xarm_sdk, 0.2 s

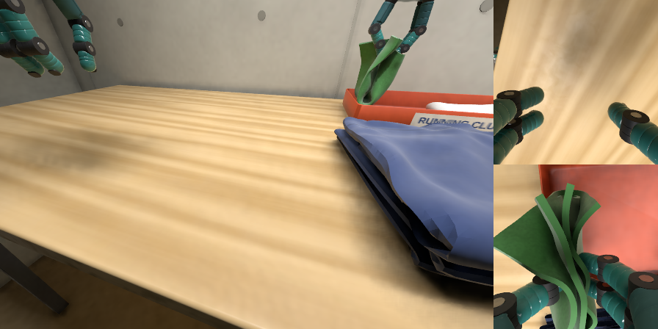R 677 -318 150, 2 5 -100, -31 -95 -5, 3, tips 0 -12 145, 12 9 148, -12 8 148. L 459 231 143, -5 -7 -100, 100 6 -6, 56, tips 0 37 145, 12 -36 147, -12 -36 147. Base. Head 0 32. Camera 188 0 155, 85 0 -53, 0 -100 0
right.set_servo_cartesian([677.3, -317.8, 149.8, -177.0, -0.3, -18.1])
right.set_gripper_position(22)
right.move_thumb(0.0, -11.6, 145.3)
right.move_index(11.5, 9.0, 147.8)
right.move_middle(-11.5, 8.4, 148.2)
left.set_servo_cartesian([459.2, 231.0, 142.6, -176.7, 3.6, 93.5])
left.set_gripper_position(377)
left.move_thumb(0.0, 37.1, 145.3)
left.move_index(11.5, -35.5, 146.9)
left.move_middle(-11.5, -36.2, 146.6)
base.move(0.0, 0.0, 0.0)
head.move(0.1, 32.0)

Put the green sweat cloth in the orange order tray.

right.set_servo_cartesian([678.3, -317.8, 144.8, -177.0, -0.3, -17.9])
right.set_gripper_position(0)
right.move_thumb(0.0, 6.3, 136.8)
right.move_index(11.5, -6.8, 140.5)
right.move_middle(-11.5, -8.2, 140.5)
left.set_servo_cartesian([459.2, 231.1, 142.6, -176.7, 3.6, 93.5])
left.set_gripper_position(375)
left.move_index(11.5, -35.6, 146.9)
left.move_middle(-11.5, -36.4, 146.3)
base.move(-0.1, 0.2, 0.0)
